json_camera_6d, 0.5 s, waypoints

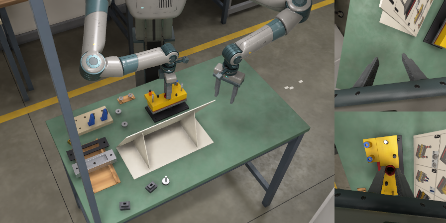R 2 -87 1890, -2 64 77, 24 75 -62, 30. L 263 -67 1782, -2 65 76, -85 -42 33, 68. Base. Camera 1506, 2 -64 -77
{"right": {"position": [0.002, -0.087, 1.890], "rotation": [0.971, -0.168, 0.168, 0.237, 0.747, -0.621], "gripper": 0.030}, "left": {"position": [0.263, -0.067, 1.782], "rotation": [-0.529, 0.641, -0.556, -0.848, -0.416, 0.328], "gripper": 0.068}, "base": [0.000, 0.000, 0.000]}

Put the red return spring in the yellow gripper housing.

{"right": {"position": [0.002, -0.084, 1.893], "rotation": [0.972, -0.169, 0.163, 0.235, 0.745, -0.625], "gripper": 0.044}, "left": {"position": [0.264, -0.067, 1.782], "rotation": [-0.529, 0.641, -0.556, -0.848, -0.416, 0.328], "gripper": 0.068}, "base": [0.000, 0.000, 0.000]}
